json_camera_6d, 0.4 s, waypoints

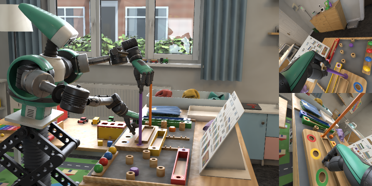R -31 197 1674, 11 96 26, 80 -24 56, 0, tips 8 46 123, 18 48 125, 7 43 74, -10 41 66, -22 39 60. L 8 -14 1483, -2 98 19, -66 -15 73, 0, tips 5 -37 125, 27 -54 126, 6 -45 69, -10 -42 62, -22 -40 56. Base. Camera 549, 1 -98 -19
{"right": {"position": [-0.031, 0.197, 1.674], "rotation": [-0.596, -0.151, 0.788, 0.796, -0.242, 0.555], "gripper": 0.000, "thumb": [0.008, 0.046, 0.123], "index": [0.018, 0.048, 0.125], "middle": [0.007, 0.043, 0.074], "ring": [-0.010, 0.041, 0.066], "little": [-0.022, 0.039, 0.060]}, "left": {"position": [0.008, -0.014, 1.483], "rotation": [-0.750, 0.112, -0.652, -0.661, -0.154, 0.734], "gripper": 0.000, "thumb": [0.005, -0.037, 0.125], "index": [0.027, -0.054, 0.126], "middle": [0.006, -0.045, 0.069], "ring": [-0.010, -0.042, 0.062], "little": [-0.022, -0.040, 0.056]}, "base": [0.000, 0.000, 0.000]}

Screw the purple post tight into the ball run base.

{"right": {"position": [-0.031, 0.202, 1.674], "rotation": [-0.595, -0.152, 0.789, 0.797, -0.237, 0.555], "gripper": 0.000, "thumb": [0.015, 0.042, 0.125], "index": [0.017, 0.051, 0.125], "middle": [0.007, 0.043, 0.073], "ring": [-0.010, 0.041, 0.066], "little": [-0.021, 0.039, 0.060]}, "left": {"position": [0.009, -0.013, 1.482], "rotation": [-0.751, 0.112, -0.651, -0.660, -0.155, 0.735], "gripper": 0.009, "thumb": [0.016, -0.029, 0.125], "index": [0.015, -0.063, 0.126], "middle": [0.006, -0.045, 0.069], "ring": [-0.010, -0.042, 0.062], "little": [-0.021, -0.040, 0.057]}, "base": [0.000, 0.000, 0.000]}
